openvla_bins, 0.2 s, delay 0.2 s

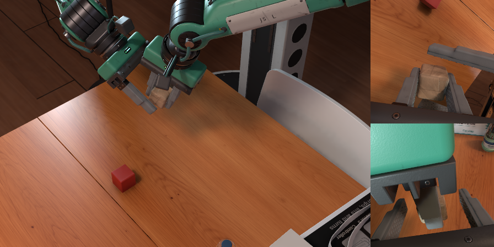R -49 -58 1136, 70 69 17, -48 63 -61, 75. L -49 -56 1138, -28 55 79, -83 -55 8, 35. Camera 952, -1 -69 -72

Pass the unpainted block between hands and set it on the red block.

128 129 128 127 128 128 81 128 128 128 128 128 128 0
